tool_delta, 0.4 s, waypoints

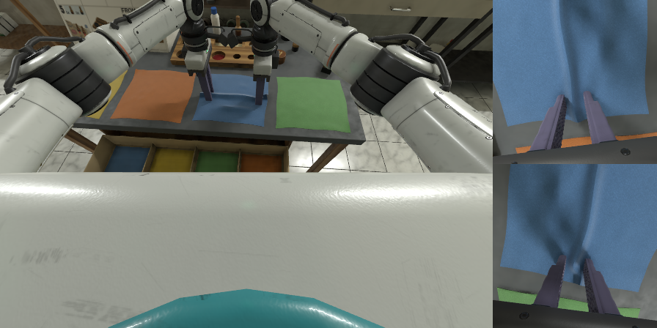R 46 445 465, 0 100 0, 7 0 100, 29. L -136 445 485, 0 100 0, -7 0 -100, 29. Base. Head 0 66. Camera 1258, 0 91 41, 100 0 0

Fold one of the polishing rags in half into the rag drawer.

R499501504500499500490 L500500505500501499490
